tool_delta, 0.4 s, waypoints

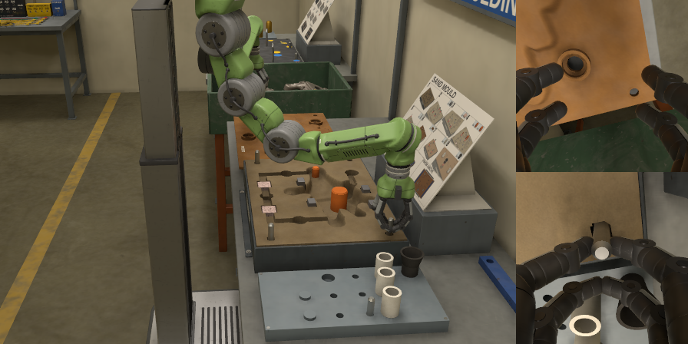R 350 767 1271, 0 100 0, 99 0 -10, 8, tips 19 -12 145, 18 13 145, -18 4 142, -18 -5 142. L -24 695 2221, 0 100 0, -97 0 25, 63, tips 18 39 147, 18 -39 147, -18 -39 147, -18 39 147. Base. Camera 891, 0 43 90, 100 0 0

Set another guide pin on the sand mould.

R500500502500500500505t500497500i500503500m500503500r500497500 L500500500500500500499t500499500i500500500m500500500r500500500 B500500500
